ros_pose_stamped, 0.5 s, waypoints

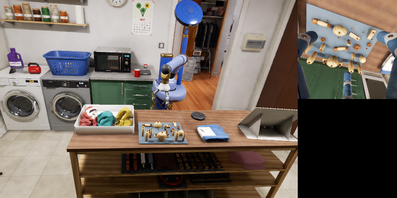R 572 -193 240, -1 0 -100, 28 96 0, 117, tips 0 -67 147, 57 33 147, -57 33 147. Base. Camera 1792 -532 860, -88 17 -44, 15 99 7
pose: {position: {x: 0.5724, y: -0.1927, z: 0.2397}, orientation: {x: -0.139, y: -0.990, z: -0.001, w: 0.003}}
gripper: {position: 0.1167}
thumb: {thumb_x: 0.0000, thumb_y: -0.0668, thumb_z: 0.1470}
index: {index_x: 0.0572, index_y: 0.0333, index_z: 0.1470}
middle: {middle_x: -0.0572, middle_y: 0.0333, middle_z: 0.1470}
base: {forward: 0.0000, left: 0.0000, turn_left: 0.000}

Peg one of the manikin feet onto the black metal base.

pose: {position: {x: 0.6080, y: -0.1435, z: 0.1329}, orientation: {x: -0.126, y: -0.992, z: 0.001, w: -0.001}}
gripper: {position: 0.0827}
thumb: {thumb_x: 0.0000, thumb_y: -0.0539, thumb_z: 0.1470}
index: {index_x: 0.0390, index_y: 0.0231, index_z: 0.1470}
middle: {middle_x: -0.0391, middle_y: 0.0230, middle_z: 0.1470}
base: {forward: 0.0000, left: -0.0001, turn_left: 0.000}
